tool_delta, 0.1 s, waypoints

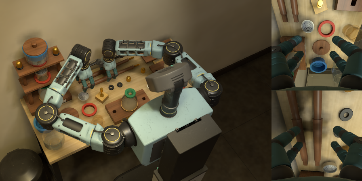R -59 1613 1186, -4 100 6, 50 7 -86, 63, tips 18 -40 131, 19 39 131, -19 39 131, -19 -39 131. L -162 1481 1026, 1 100 0, 53 0 -85, 58, tips 18 37 131, 19 -37 131, -19 -37 131, -19 37 131. Camera 1671, 5 83 56, 100 -6 0

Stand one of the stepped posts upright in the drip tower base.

R500500506500500498486t500509500i500491500m500491500r500509500 L501500499500499500499t500501500i500500500m500499500r500500500
